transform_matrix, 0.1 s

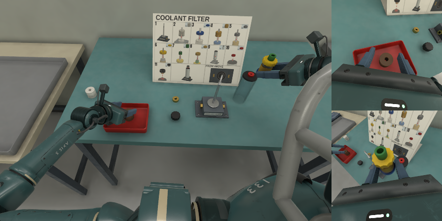R 520 -90 1083, 57 60 -56, 72 -69 1, 43. L 464 395 914, 70 -33 -64, -43 -90 0, 64. Base. Camera 34 207 1483, 60 4 -80, 6 -100 0
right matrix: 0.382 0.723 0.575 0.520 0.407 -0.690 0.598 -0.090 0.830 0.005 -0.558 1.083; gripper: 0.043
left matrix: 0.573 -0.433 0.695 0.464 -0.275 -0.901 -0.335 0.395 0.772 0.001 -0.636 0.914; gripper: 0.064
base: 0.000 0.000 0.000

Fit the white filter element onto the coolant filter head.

right matrix: 0.382 0.723 0.575 0.520 0.407 -0.690 0.598 -0.090 0.830 0.006 -0.558 1.083; gripper: 0.034
left matrix: 0.581 -0.408 0.704 0.470 -0.259 -0.913 -0.316 0.421 0.772 0.002 -0.636 0.932
